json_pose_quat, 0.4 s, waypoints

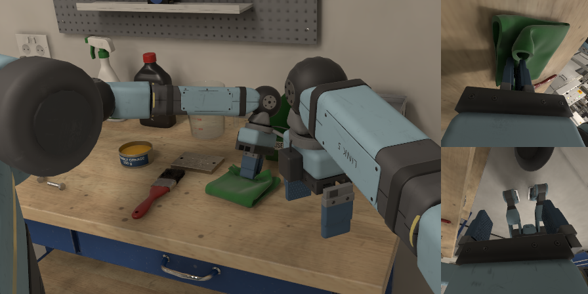R 509 52 1138, 0 0 -100, 0 -100 0, 94. L 605 546 931, -38 -25 -89, -75 -49 45, 7. Camera 199 -507 1536, 28 86 -43, 94 -34 -7
{"right": {"position": [0.509, 0.052, 1.138], "rotation": [0.000, 1.000, 0.000, 0.000], "gripper": 0.094}, "left": {"position": [0.605, 0.546, 0.931], "rotation": [0.204, 0.856, -0.462, -0.110], "gripper": 0.007}}

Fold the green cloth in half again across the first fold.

{"left": {"position": [0.616, 0.553, 0.940], "rotation": [0.205, 0.855, -0.463, -0.110], "gripper": 0.030}}
